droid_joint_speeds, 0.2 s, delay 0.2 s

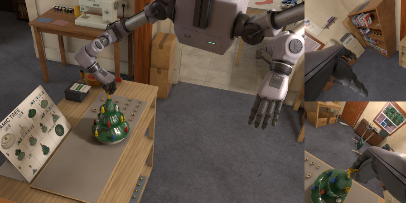R joints -2 55 117 97 -97 -75, 332 -350 1171, -4 3 -100, -26 96 4, 3, tips 15 36 124, 21 54 126, 5 54 125, -12 43 55, -28 40 50. L joints -5 128 127 86 -36 55, 488 386 1466, 0 0 -100, -100 0 0, 96, tips 15 12 123, 26 -105 124, 5 -106 125, -16 -106 122, -40 -102 103. Torso joints 801. Base. Camera 1349 475 2083, -70 -39 -60, -51 86 4

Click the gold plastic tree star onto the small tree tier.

[0.00, 0.00, 0.00, 0.00, 0.00, 0.00, 1.00, -0.004, -0.021, 0.009, 0.000, 0.011, 0.005, 0.000, 0.010, 0.006, 0.000, 0.000, 0.000, 0.000, 0.000, 0.000, 0.00, 0.00, 0.00, 0.00, 0.00, 0.00, 0.00, 0.000, 0.000, 0.000, 0.000, 0.000, 0.000, 0.000, 0.000, 0.000, 0.000, 0.000, 0.000, 0.000, 0.000, 0.000, 0.000, 0.000, 0.000, 0.00]
